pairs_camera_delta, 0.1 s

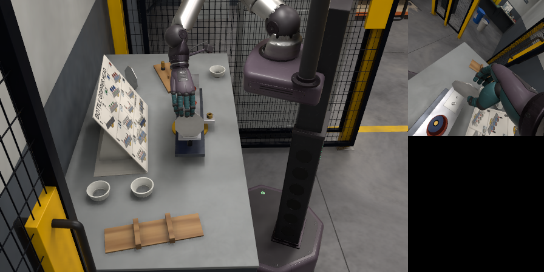R -52 -92 1351, 1 78 63, 18 62 -77, 41, tips 15 19 124, 21 75 125, 4 75 125, -13 76 121, -27 78 109. Base. Camera 1033, 0 -77 -63

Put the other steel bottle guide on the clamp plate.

position x=-1 y=-39 z=-16 rotation rx=+0.0 ry=+0.9 rz=+1.3 grip=-1 thumb thumb_x=+0 thumb_y=+0 thumb_z=+0 index index_x=+0 index_y=+0 index_z=+0 middle middle_x=+0 middle_y=+0 middle_z=+0 ring ring_x=+0 ring_y=+1 ring_z=+0 | base forward=+0 left=+0 turn_left=+0.0
